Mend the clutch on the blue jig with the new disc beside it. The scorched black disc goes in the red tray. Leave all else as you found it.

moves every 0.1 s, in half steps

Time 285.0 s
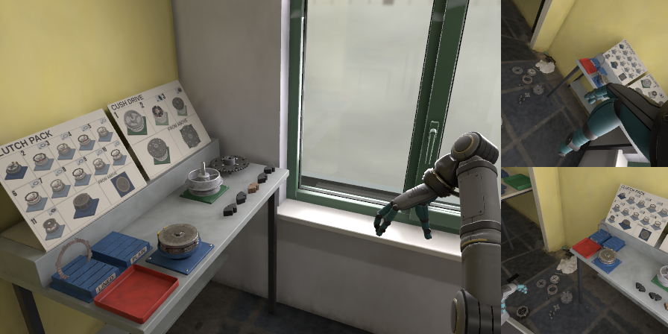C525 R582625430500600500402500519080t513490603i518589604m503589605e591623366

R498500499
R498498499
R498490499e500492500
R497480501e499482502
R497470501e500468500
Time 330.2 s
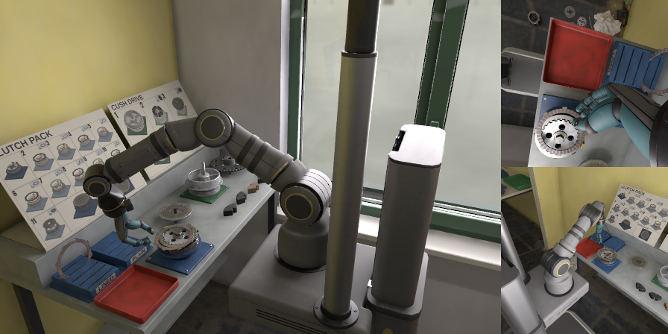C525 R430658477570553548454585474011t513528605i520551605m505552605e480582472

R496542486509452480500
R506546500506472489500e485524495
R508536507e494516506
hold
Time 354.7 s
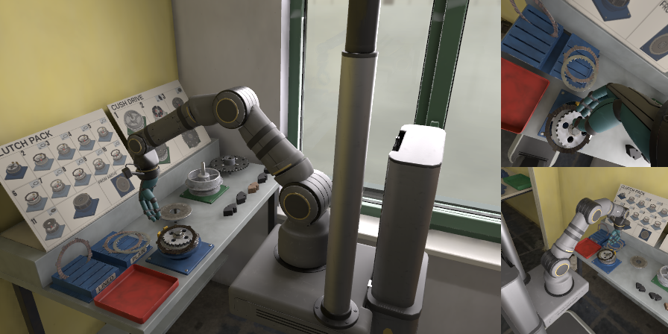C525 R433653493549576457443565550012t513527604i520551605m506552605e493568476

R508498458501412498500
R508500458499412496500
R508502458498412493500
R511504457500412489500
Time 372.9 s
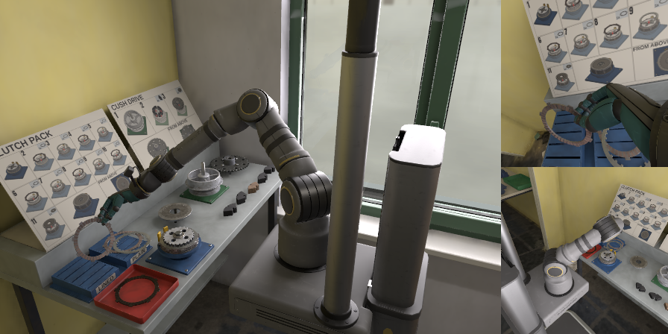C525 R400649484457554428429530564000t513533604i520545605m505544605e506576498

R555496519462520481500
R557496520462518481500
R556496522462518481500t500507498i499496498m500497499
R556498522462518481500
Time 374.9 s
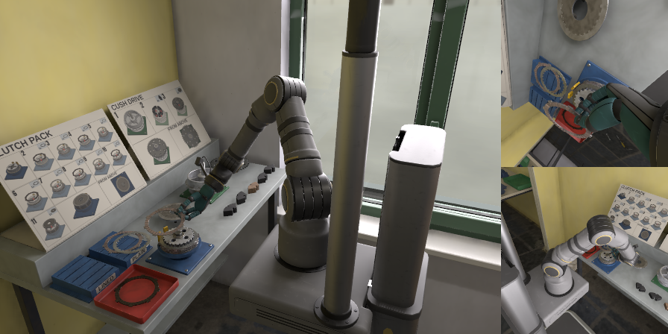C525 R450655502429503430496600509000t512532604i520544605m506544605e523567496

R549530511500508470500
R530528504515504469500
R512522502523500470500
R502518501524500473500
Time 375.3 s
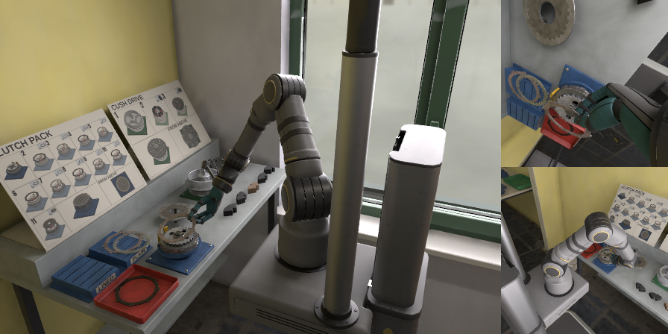C525 R456660503428518433513598512000t512532604i520544605m506544605e522565493

R497512501
R498508499508500490500
Ri499498500
hold
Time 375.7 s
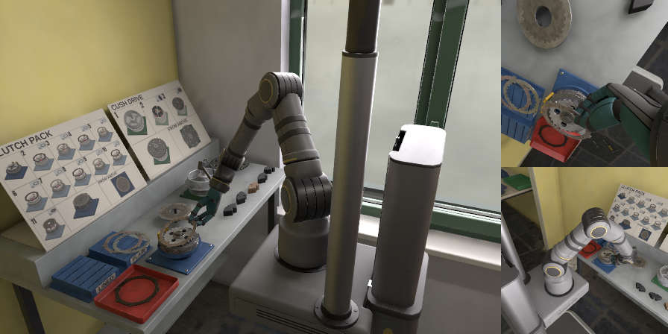C525 R456662503430528435521596519000t512532604i520544605m506544605e519563490

hold
hold
hold
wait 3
R499502497500508500500
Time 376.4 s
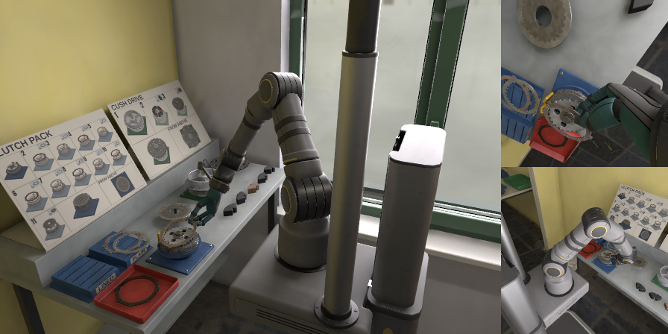C525 R456662503430528435521596519000t512533604i519545605m506544605e519563490

R499502496500516500500
R499504496500518500500
R501504498501514498500
R501508503
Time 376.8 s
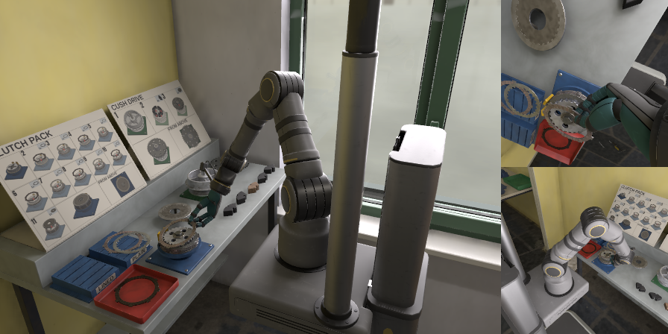C525 R456663503425529441523596518000t512533604i519545605m506544605e520562489

R501510503500504500500
R501510503
R499508502
R499506502
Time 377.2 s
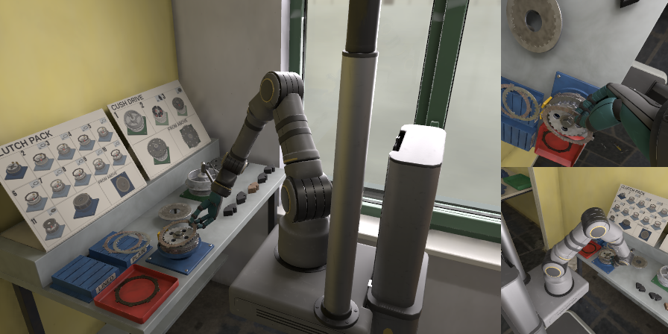C525 R456664503424529442523596517000t512533604i519545605m506544605e520563490

R502506501
R502506501
R504506499
hold
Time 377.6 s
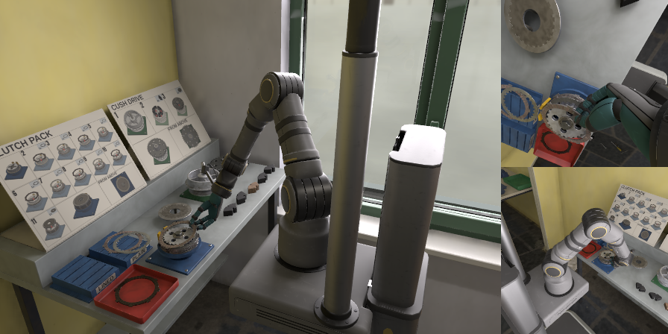C525 R456666503424529442523596517000t512533604i519545606m506545605e520563491

R502504501
hold
R499504504
hold
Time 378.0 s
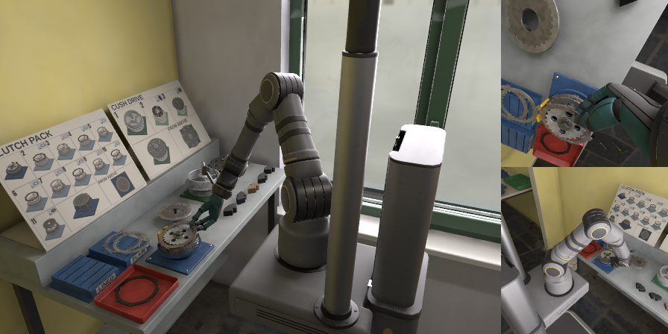C525 R457666503424528442523596517000t512533604i519545606m506545605e520564491

R501504503
hold
hold
hold
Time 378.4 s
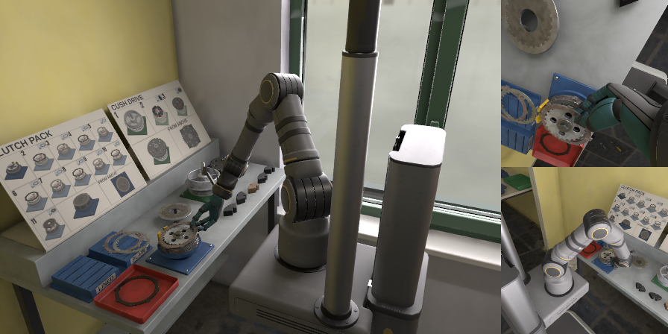C525 R457667504424529442523596517000t512533604i519545606m506545605e520564492

R500498500504496495500t500505499i500497499m500497499
R497498501507492492500t500502500i500499500m500499500
R497496501511490487500t500499500i500501500m500501500
R499498502513488486500i500502500
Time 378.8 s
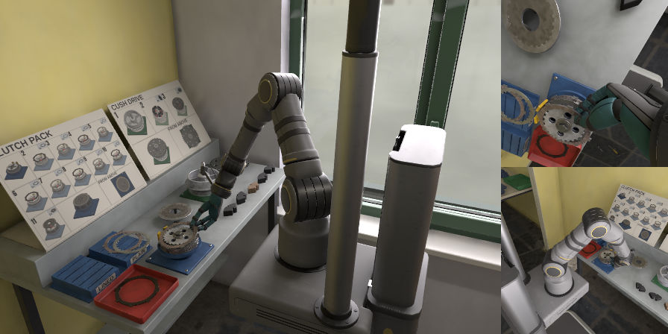C525 R457667503427533440526594521001t512532604i519545606m506545606e519563490

R502498505511492487500t500498500i500502500m500502500
R506500508510496489500t500497500i499503500m500503500
R517498517510498489500
R526498524511500487500t500500499
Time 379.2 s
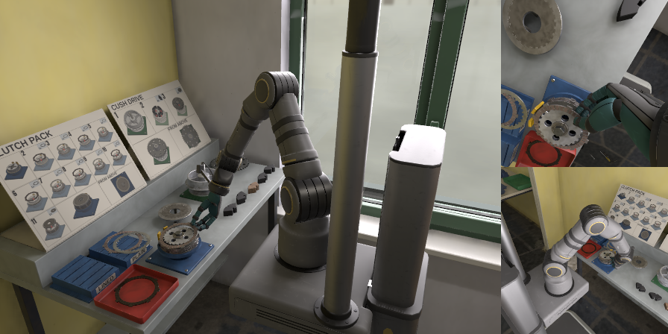C525 R458667505432542440531591528006t512529604i519548606m506548606e517562487

R524492521515500482500t500501500
R514486513519500477500i501502500m500502500
R505482504524500473500t500499501
R500480500525500471500
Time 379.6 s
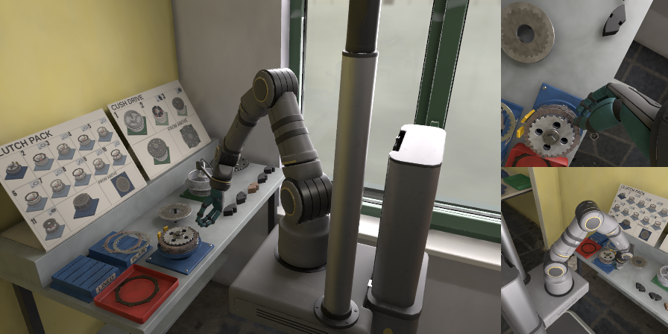C525 R462666507437555445542583537007t512530604i519550606m506550606e515559482

R498482499524500474500i501500500
R497484501518500479500
R497490501511500487500
hold
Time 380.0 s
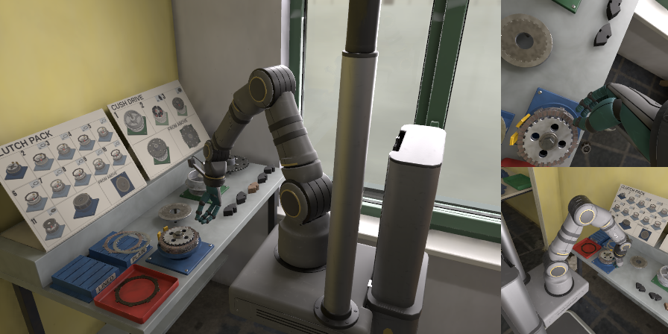C525 R462663508445569452552573546009t512529605i520550606m506551606e513556476

hold
R500500500
hold
hold
R484500509496500505500t501498500i500502500m500501500
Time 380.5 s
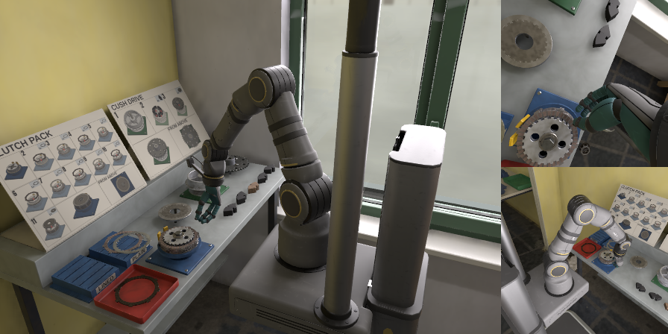C525 R462663508446570453552572546009t512529605i520550606m506551606e513556475

R464500519492500510500
R436504533485500518500i500501500
R415508538479498524500
R402516533476498527500
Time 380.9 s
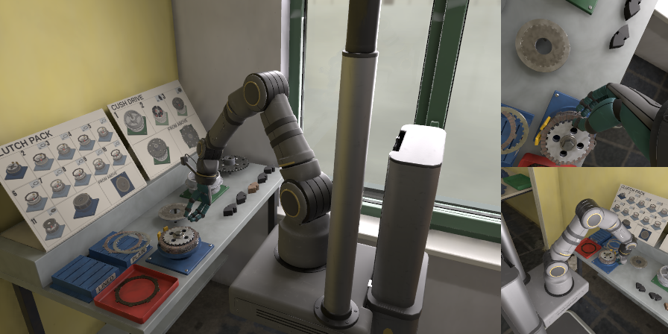C525 R451664512440560447545580540012t513527605i520552606m506552606e510561482

R394524524475498529500
R392530513474500531500
R396536506475500529500e474580569
R413538499481502525500
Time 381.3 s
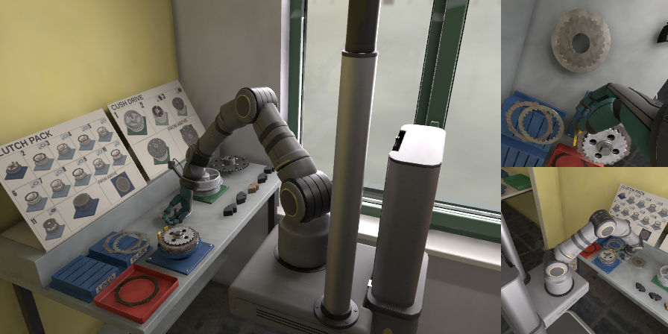C525 R433668514433541438531591527012t513527605i520551606m506552606e505572493

R436540497486502516500
R458538492492502510500
R475534491
R487524494
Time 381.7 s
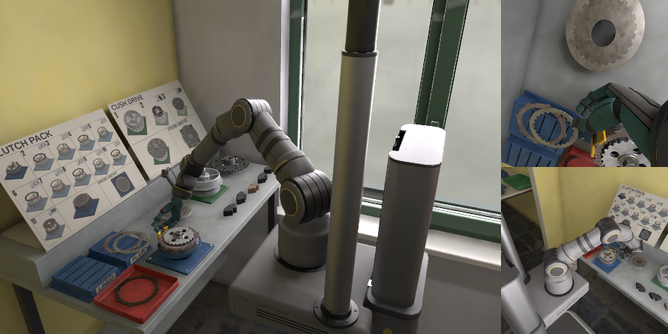C525 R426674513430534437526594523012t513527605i520551606m506552606e501581499

hold
hold
hold
hold
R496508492500506500500
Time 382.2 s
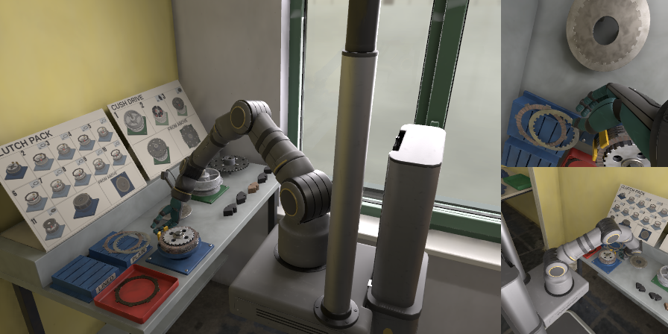C525 R426675512430534437525594523012t513527605i520551606m506552606e501582499

R493516485500510500500
R490516482500510500500
R487510483
R486504485500504500500
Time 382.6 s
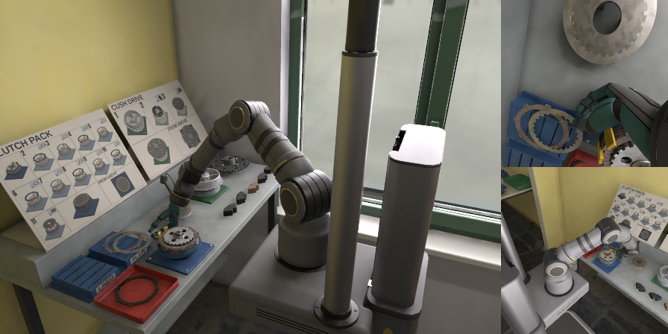C525 R424678510427534441526594521012t513527605i520551606m506552606e500582499

R486500487
R485498488
R485496488
R488498492
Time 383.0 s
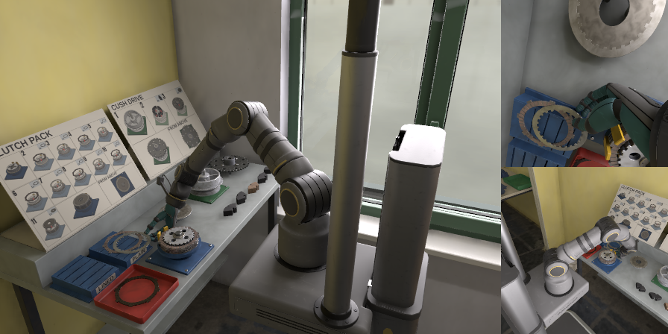C525 R421678508427534441527594521012t513527605i520551606m506552606e499582498

hold
hold
hold
Rt500504500i500496500m500496500
Rt500506500i500494500m500494500
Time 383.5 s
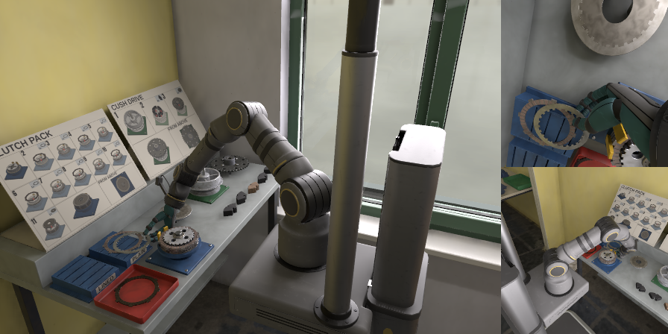C525 R421678507427534441527594521008t513529605i520550606m506550606e498582497

Rt500506500i500494500m500493500
Rt500506499i500493499m500493499
Rt500503499i500497499m499498499
R500492500t500506498i499497499m499497498
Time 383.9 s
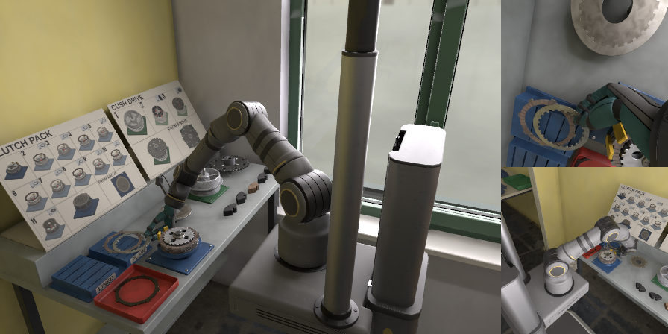C525 R421678507427534441527594521000t513532605i521544605m505545606e498582497

R501486503499500502500t501509497i498497499m499496498
R503478503495500509500m500496498
R505472504488500515500i499495498
R509466505479500524500
